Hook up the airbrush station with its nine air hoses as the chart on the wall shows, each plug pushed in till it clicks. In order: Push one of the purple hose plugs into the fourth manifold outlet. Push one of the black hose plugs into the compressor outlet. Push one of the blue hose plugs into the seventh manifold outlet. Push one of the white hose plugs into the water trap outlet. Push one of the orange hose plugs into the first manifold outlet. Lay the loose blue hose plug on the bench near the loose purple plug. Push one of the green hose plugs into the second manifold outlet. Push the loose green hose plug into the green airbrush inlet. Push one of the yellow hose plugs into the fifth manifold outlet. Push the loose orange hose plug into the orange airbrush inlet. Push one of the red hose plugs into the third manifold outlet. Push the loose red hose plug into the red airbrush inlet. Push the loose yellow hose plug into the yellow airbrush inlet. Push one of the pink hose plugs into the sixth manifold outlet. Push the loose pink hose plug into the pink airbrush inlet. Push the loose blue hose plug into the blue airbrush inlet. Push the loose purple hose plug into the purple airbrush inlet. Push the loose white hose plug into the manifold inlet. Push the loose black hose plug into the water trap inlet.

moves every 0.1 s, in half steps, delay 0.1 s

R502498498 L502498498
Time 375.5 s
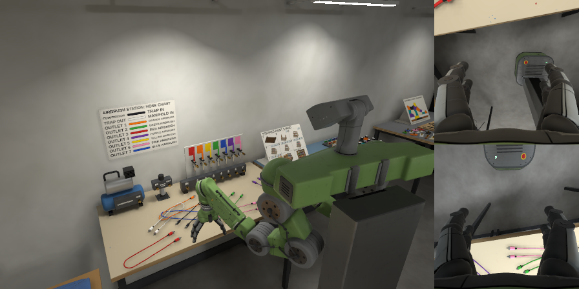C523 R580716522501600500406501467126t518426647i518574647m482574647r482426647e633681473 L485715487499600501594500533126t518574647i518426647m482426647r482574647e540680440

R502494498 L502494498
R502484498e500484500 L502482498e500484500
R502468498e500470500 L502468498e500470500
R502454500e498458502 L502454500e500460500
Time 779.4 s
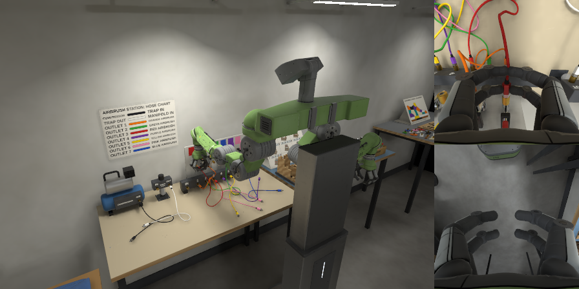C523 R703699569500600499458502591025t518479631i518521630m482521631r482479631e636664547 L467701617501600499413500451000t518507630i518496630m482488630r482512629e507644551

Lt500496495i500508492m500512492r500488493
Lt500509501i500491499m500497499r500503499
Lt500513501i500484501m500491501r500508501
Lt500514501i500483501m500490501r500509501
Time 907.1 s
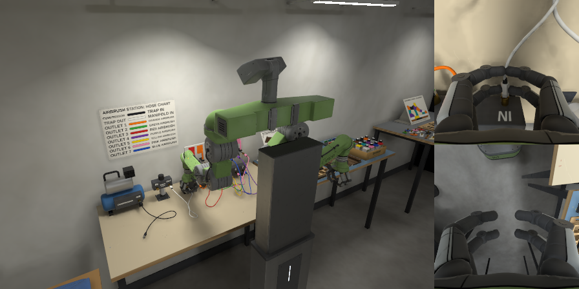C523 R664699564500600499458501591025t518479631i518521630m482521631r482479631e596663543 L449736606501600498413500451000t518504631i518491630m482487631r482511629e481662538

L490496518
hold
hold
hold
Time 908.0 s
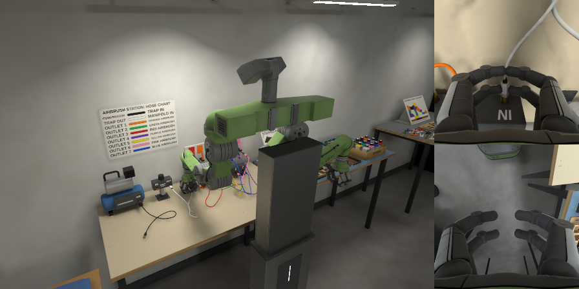C523 R664699565500600499458501591025t518479631i518521630m482521631r482479631e596663543 L449736607501600498413500451000t518504631i518492630m482487631r482511629e481662538

L504492496
hold
L502494496r500477483
Lt500482485
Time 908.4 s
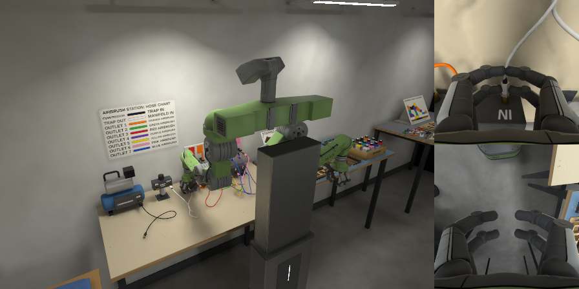C523 R664699565501600498458502591025t518479631i518521630m482521631r482479631e596663543 L449735607501600498413500451000t518504631i518491630m482487631r482511629e481662538

L502498496
hold
hold
hold
hold
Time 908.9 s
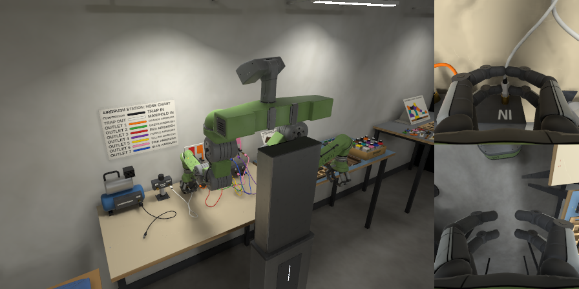C523 R664699565501600499458502591025t518479631i518521630m482521631r482479631e596663543 L449735607501600498413500451000t518504631i518491630m482487631r482511629e481662538

L502496494t500488489i500520485m500522484r500482487
Lt500501496i500505495m500509493r500495496
Lt500514501i500491500m500496499r500507501
Lt501516501i500487501m500493500r500510502
Lt501515501i500485501m500491500r500511502
Lt500507499i500492501m500494500r500507501
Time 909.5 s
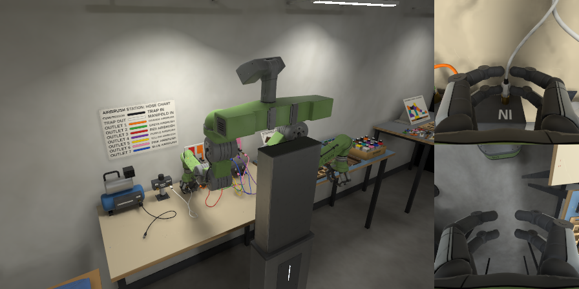C523 R664699565500600499458501591025t518479631i518521630m482521631r482479631e596663543 L449735606501600499413500451018t518518631i518484630m482483630r482517630e481662537

Lt500501499i500498500m500498500r500502500
hold
Lr500499500
L500498498
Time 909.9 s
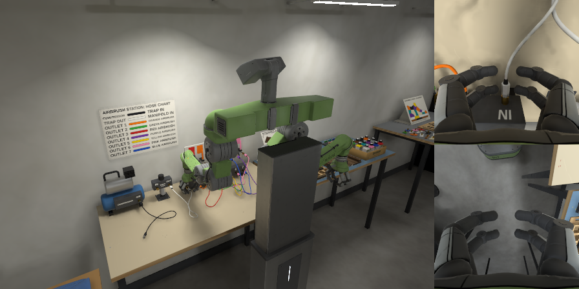C523 R664699565501600499458502591025t518479631i518521630m482521631r482479631e596663543 L449735606501600499413500451026t519521630i518479630m482479630r482521630e481662537

L500498498
L498498500
L498496498
L500490496
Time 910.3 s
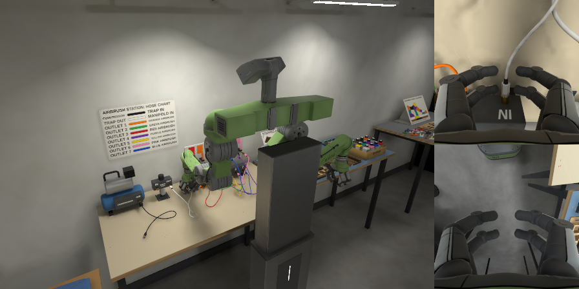C523 R664699565500600499458501591025t518479631i518521630m482521631r482479631e596663543 L449735607501600499413500451026t519521630i518479630m482479630r482521630e481662537

L504480490
L508472480
L513470462
L517472446
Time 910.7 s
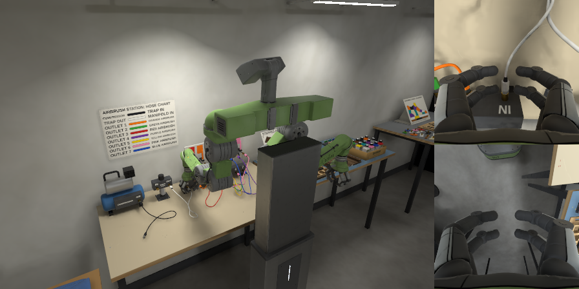C523 R664699565501600499458502591025t518479631i518521630m482521631r482479631e596663543 L450731605500600499413500451026t519521630i518479630m482479630r482521630e482662535

L521478434
L523480428
L525478428
L525474434
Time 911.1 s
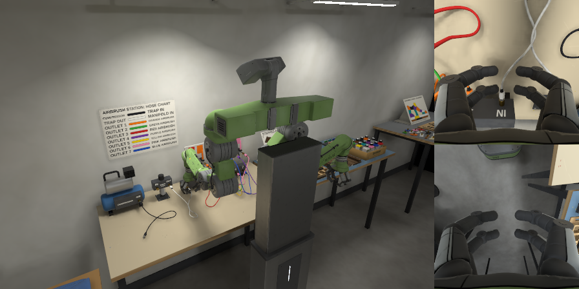C523 R664699565500600499458501591025t518479631i518521630m482521631r482479631e596663543 L455725590500600500413500451026t519521630i518479630m482479630r482521630e489665519

L521460448
L515444464
L510434478
L506428484e502474498
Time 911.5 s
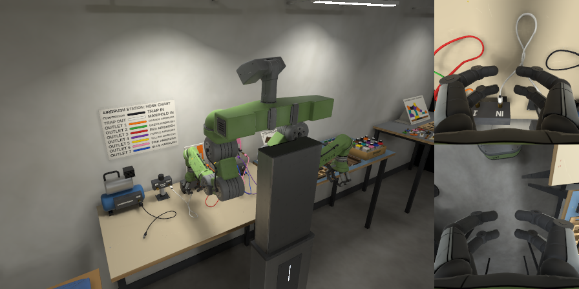C523 R664699565500600499458501591025t518479631i518521630m482521631r482479631e596663543 L459715581500600500413500451026t519521630i518479630m482479630r482521630e493661511

L508428484498496498500e500482498
L508432480498488498500e502484496
L496450476498468498500e498490496
L477468474498446498500e494496500
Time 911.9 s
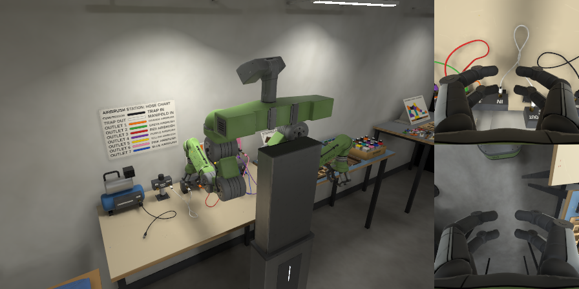C523 R664699565500600499458501591025t518479631i518521630m482521631r482479631e596663543 L461702578501600499415500447026t519521630i518479630m482479630r482521630e493658510

L449492471498428498500e486498502
L421510468498416500500
L411528452498410500500
L411540434500410500500
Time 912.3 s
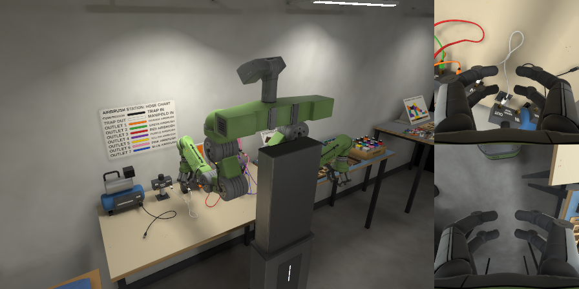C523 R664699565500600499458501591025t518479631i518521630m482521631r482479631e596663543 L450699572502600499452500413026t519521630i518479630m482479630r482520630e490658510

L416546420500410502500
L420548416500410502500
L422550416500410502500
L420552418500410502500e482520486
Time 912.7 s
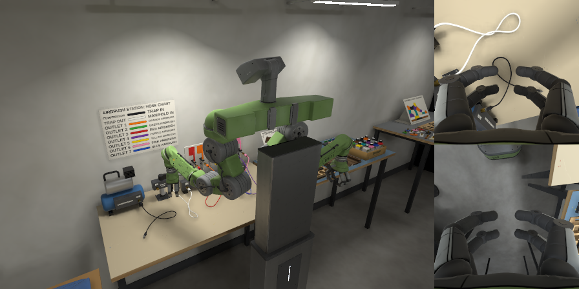C523 R664699565500600499458501591025t518479631i518521630m482521631r482479631e596663543 L432709557503600500517500402026t519521630i518479630m482479630r482520630e487660506

L418552418498408502500e474520489
L418552418498410502500
L418552420498410504500
L420552420498412504500
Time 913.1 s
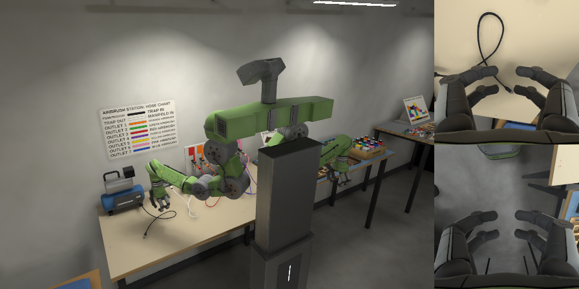C523 R664699565500600499458501591025t518479631i518521630m482521631r482479631e596663543 L414720539503600501576499435026t519521630i518479630m482479630r482520630e481663504

L429552431500422504500
L443554443500438504500
L465546463500460504500
L484532484500482504500
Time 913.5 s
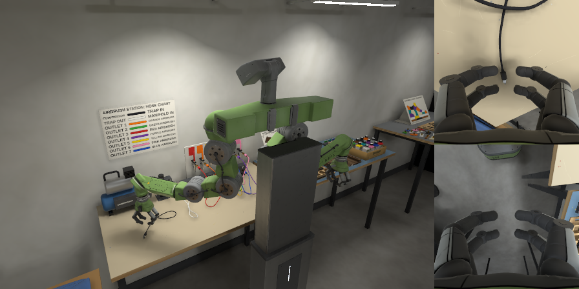C523 R664699565500600499458501591025t518479631i518521630m482521631r482479631e596663543 L399732525502600502599499487026t519521630i518479630m482479630r482520630e471664502

L496518494498494502500
hold
hold
hold
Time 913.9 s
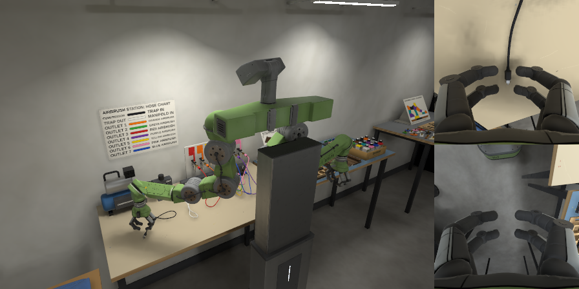C523 R664699565500600499458501591025t518479631i518521630m482521631r482479631e596663543 L396736523501600501600499496026t519521630i518479630m482479630r482520630e469665502

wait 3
L500500500
hold
hold
L502508500500498500500e500492500
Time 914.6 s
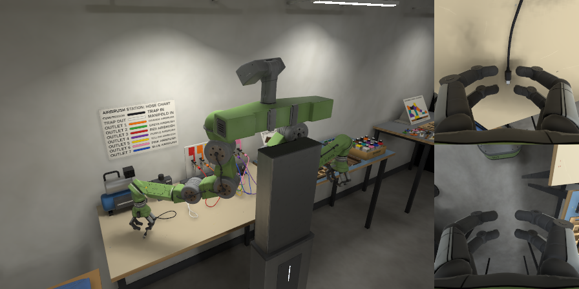C523 R664699565501600499458501591025t518479631i518521630m482521631r482479631e596663543 L396736523500600501600500496026t519521630i518479630m482479630r482520630e470665502

L504518502502496500500
L504530502502496502500
L504538502500496502500
L502536502500496500500
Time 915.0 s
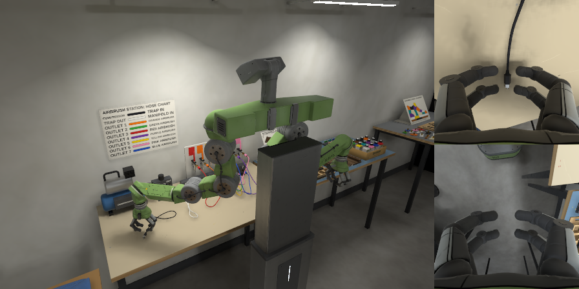C523 R664699565501600499458501591025t518479631i518521630m482521631r482479631e596663543 L397740523500600502600500498026t519521630i518479630m482479630r482520630e470665502

L500530500t500498500i500502500m500503500r500497500
L500520498t500495500i500505500m500505500r500495500
L502510498
L502502500t500496500i500505500m500505500r500495500
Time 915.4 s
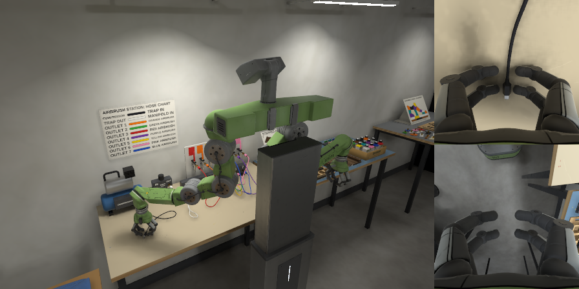C523 R664699565501600499458501591025t518479631i518521630m482521631r482479631e596663543 L397747524500600502600500500020t519518630i518482630m482482630r482517630e468667502

Lt500497500i500505500m500505500r500495500
Lr500495500
Lt500497500i500505500m500499500r500500501
Lt500497500i500505500m500499500r500501500
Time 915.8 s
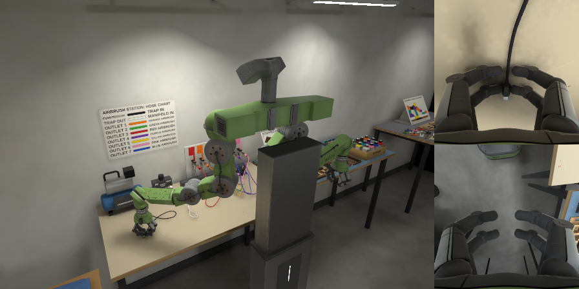C523 R664699565500600499458501591025t518479631i518521630m482521631r482479631e596663543 L397747524500600502600500500011t519514630i518487630m482486631r482514631e469667502

Lt500496500
Lt500496500i500505500
Lt500496500i500505500
Lt500496500i500505500
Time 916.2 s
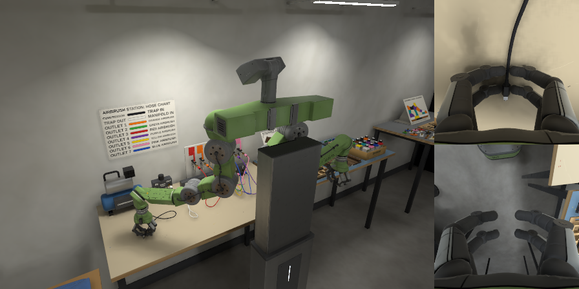C523 R664699565501600499458501591025t518479631i518521630m482521631r482479631e596663543 L397747524500600502600500500003t519510631i518492631m482485630r482515630e469667502

Lt500496500i500505500
L500500498t500498500i500501500
L500498498t500494495i500511493m500511495r500489495
L500494498t500487489i500521484m500521487r500479487
L500486500t500482485i500527477m500527481r500473481
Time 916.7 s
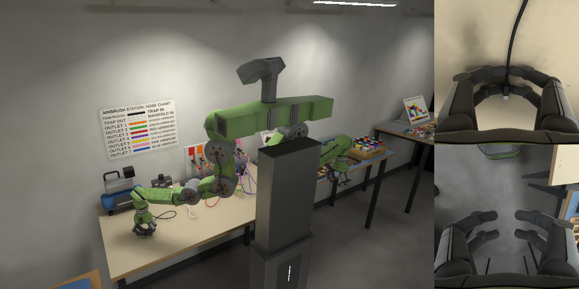C523 R664699565501600499458501591025t518479631i518521630m482521631r482479631e596663543 L397747524500600502600500499000t519509631i518493631m482487630r482513630e469667502

L502480500t500484488i500524481m500522485r500478485
L502474500m500523484r500477484
L502474498t499484488i500524481m500524484
L500476500t499483487i500525480m500524483r500476483
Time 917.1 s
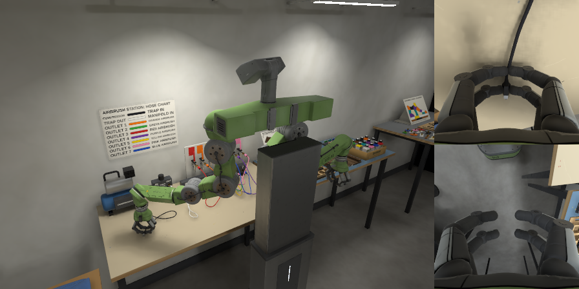C523 R664699565501600499458501591025t518479631i518521630m482521631r482479631e596663543 L397743524500600502600500499000t519508630i518495630m482487629r482512629e470666502

L500486500t500483487m500525483
L500494498
hold
Lr500475482
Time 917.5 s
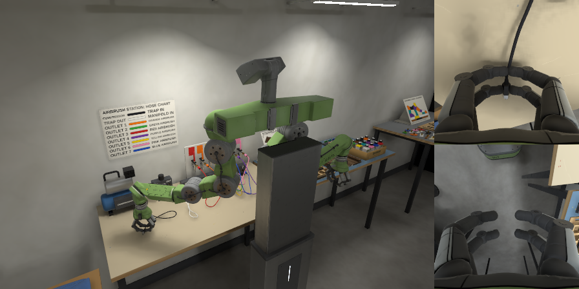C523 R664699565501600499458501591025t518479631i518521630m482521631r482479631e596663543 L397740524500600502600500500000t518508630i518495630m482488629r482512629e470665502

L502498500500502500500
L504490502500512500500
L504478506500526500500t500483487
L506460512500548500500m500525482
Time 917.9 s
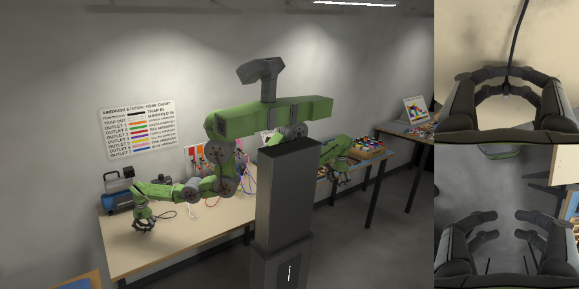C523 R664699565501600499458501591025t518479631i518521630m482521631r482479631e596663543 L397739524500600502600500493000t518508630i518495630m482488629r482512629e470665502

L510448518500568500500
L513444528500578500500i500525479
L515448536500582500500
L517454544500584500500
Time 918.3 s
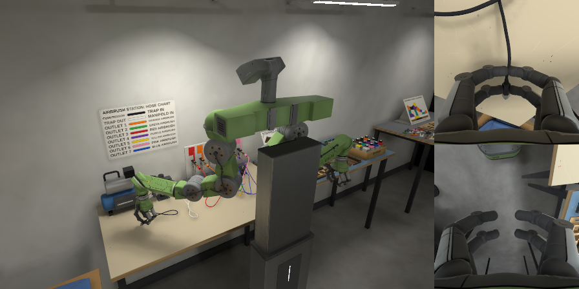C523 R664699565501600499458501591025t518479631i518521630m482521631r482479631e596663543 L399728529500600501584501445000t518508630i518495630m482488629r482512629e472663503

L519460548500584498500
L519462552500584498500
L519464552500582498500
L521464552500582500500
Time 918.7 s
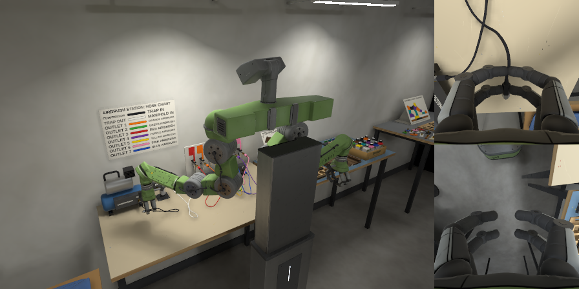C523 R664699565501600499458501591025t518479631i518521630m482521631r482479631e596663543 L403720540501600501535500406000t518508630i518495630m482488629r482512629e473661506

L523464554500584500500
L523468556500584498500
L521472556500584498500
L523480558500584500500e495504526
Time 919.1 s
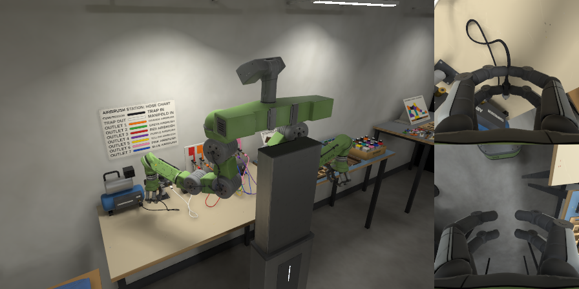C523 R664699565501600499458501591025t518479631i518521630m482521631r482479631e596663543 L408713552501600499473500404000t518508630i518495630m482488629r482512629e472660511

L523488558502582500500
L519498556502576498500
L513510552500566498500
L505528546500548500500
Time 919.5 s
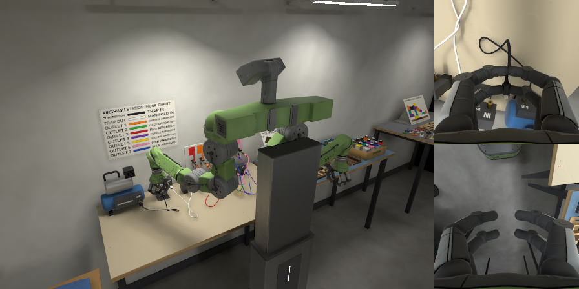C523 R664699565500600499458501591025t518479631i518521630m482521631r482479631e596663543 L412711565501600499424500436000t518508630i518495630m482488629r482512629e471660516

L493538542502528500500
L485536538
L483530532
L488520522
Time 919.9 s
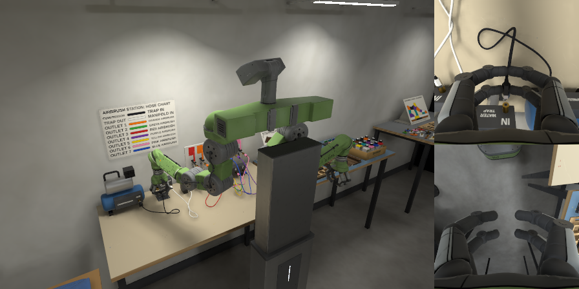C523 R664699565500600499458501591025t518479631i518521630m482521631r482479631e596663543 L410719574502600498413501451000t519508630i518495630m482488629r482512629e468662523

L494508512
L498502504
L500498500500500502500
hold
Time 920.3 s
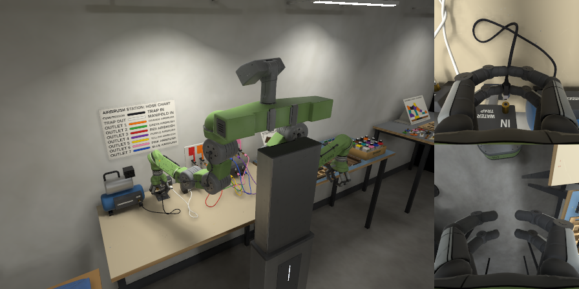C523 R664699565501600499458501591025t518479631i518521630m482521631r482479631e596663543 L409721577502600499413501451000t519508630i518495630m482488629r482512629e466662525

hold
hold
L496498508e494484508
L490496516
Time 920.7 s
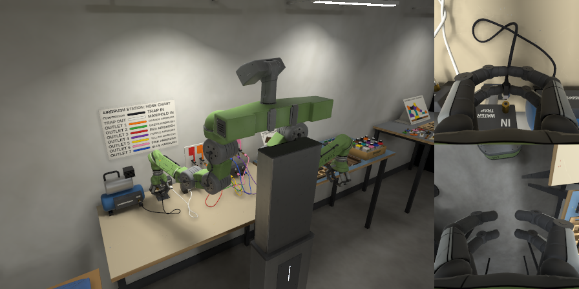C523 R664699565500600499458501591025t518479631i518521630m482521631r482479631e596663543 L409721577501600498413500451000t519508630i518495630m482488629r482512629e466662525

L490494518
L492498514
L494498512
L492496512
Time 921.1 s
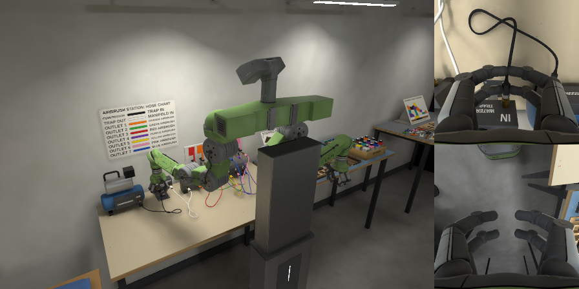C523 R664699565501600499458501591025t518479631i518521630m482521631r482479631e596663543 L407721581501600498413500451000t519508630i518495630m482488629r482512629e463658528

L492496514
L490496518
L490498520
L492498516
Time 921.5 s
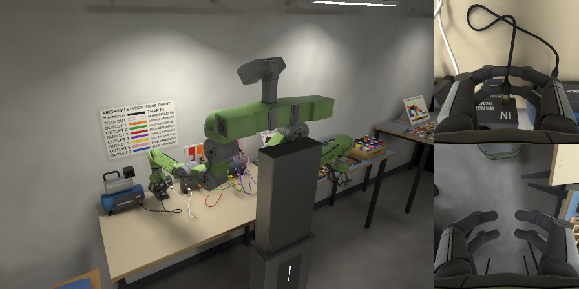C523 R664699564500600499458501591025t518479631i518521630m482521631r482479631e596663543 L406721582501600498413500451000t519508630i518495630m482487629r482512629e461657530

L492496516
hold
hold
hold
L494496510
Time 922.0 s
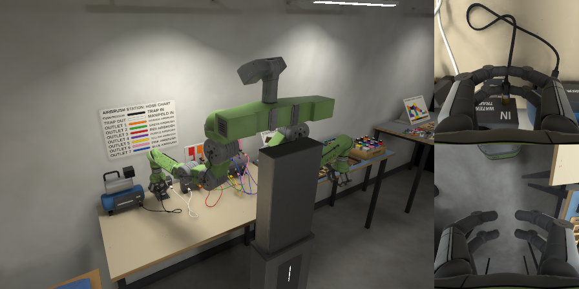C523 R664699564500600499458501591025t518479631i518521630m482521631r482479631e596663543 L406721582501600498413500451000t519508630i518495630m482487629r482512629e461657531

L498496504
L500496498
L504496494
hold
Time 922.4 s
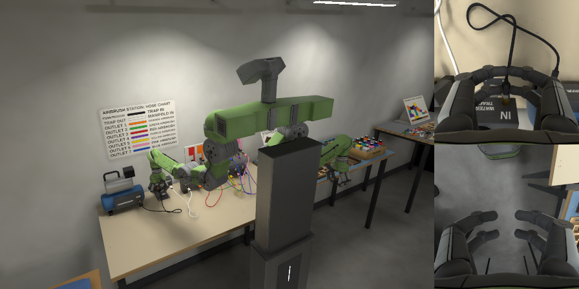C523 R664699565501600499458501591025t518479631i518521630m482521631r482479631e596663543 L406721582501600499413500451000t519508630i518495630m482487629r482512629e462658530

hold
hold
hold
L502498498
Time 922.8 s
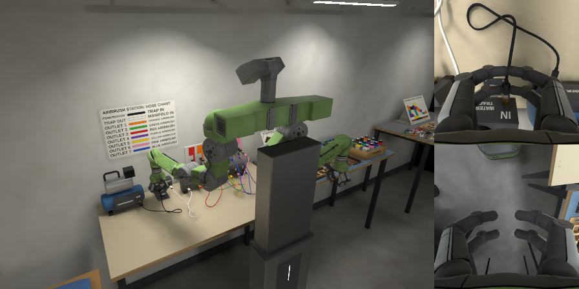C523 R664699565501600499458502591025t518479631i518521630m482521631r482479631e596663543 L406721582501600499413500451000t519508630i518495630m482488630r482512629e463658529

hold
hold
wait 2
L502498494t500487490i500519485m500520487r500480487
L504496494t500499496i500503495m500507495r500493495
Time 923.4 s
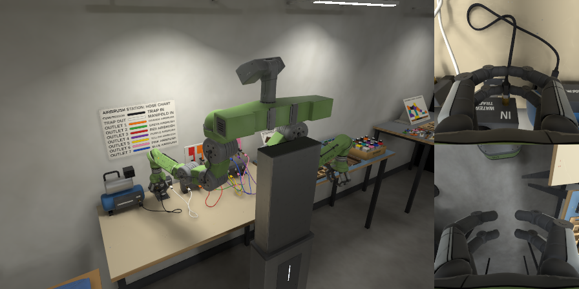C523 R664699565501600499458502591025t518479631i518521630m482521631r482479631e596663543 L406721582501600498413500451000t519508630i518495630m482488630r482512629e462658529

Lt500510500i500488500m500495500r500506500
Lt500513500i500484501m500492501r500509501
L502498494t500513502i500483502m500490502r500510502
Lt500506501i500491501m500494502r500506502
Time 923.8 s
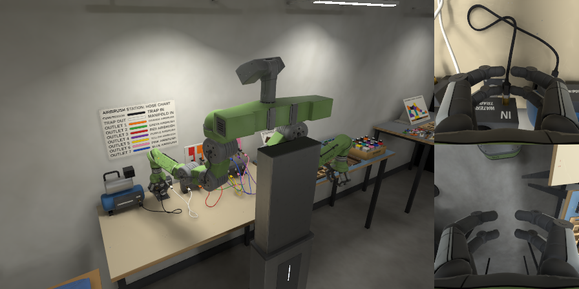C523 R664699565501600499458502591025t518479631i518521630m482521631r482479631e596663543 L406720582501600498413500451013t519516630i518487629m482485629r482515629e463658529

Lt500501500i500498500
hold
Lr500499500
L500498500t500499500
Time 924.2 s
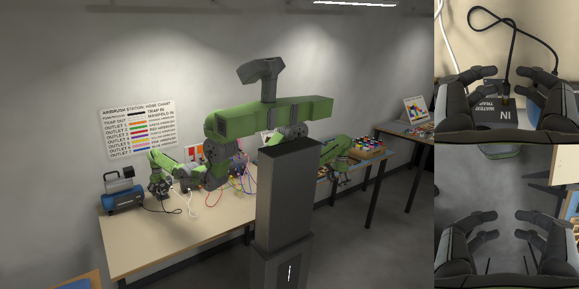C523 R664699565501600499458501591025t518479631i518521630m482521631r482479631e596663543 L406720581501600498413500451026t519521630i518479631m482479631r482521631e463658529

hold
hold
L502498498
L502494498
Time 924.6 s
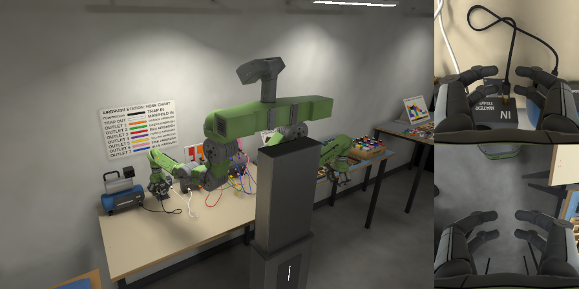C523 R664699565500600499458501591025t518479631i518521630m482521631r482479631e596663543 L406720582501600498413500451025t519520630i518479631m482479631r482520631e462658529

L504484494
L506472486
L515462472500498500500
L525458456500496500500
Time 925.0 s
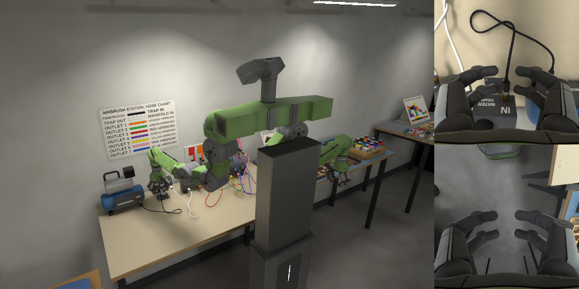C523 R664699565501600499458502591025t518479631i518521630m482521631r482479631e596663543 L407716580501600499413500451025t519520630i518479631m482479631r482520631e463657528

L527462435500488500500
L524472412500480498500
L514480394500474498500
L504484386498472498500
